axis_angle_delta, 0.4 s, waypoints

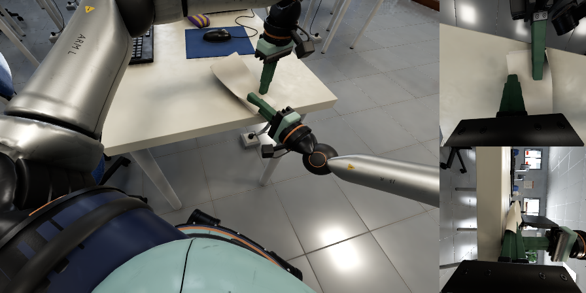R 475 144 756, 46 89 1, 6 -4 100, 0. L 525 130 756, 1 2 -100, -88 47 0, 0. Camera 100 34 1081, 49 27 -83, 49 -87 0

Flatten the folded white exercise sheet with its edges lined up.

right position: 0.0 0.0 -0.2; rotation: -0.12 0.93 0.36 0.2
left position: 0.1 0.2 0.5; rotation: 0.20 0.98 0.02 0.4; gripper: 0.0
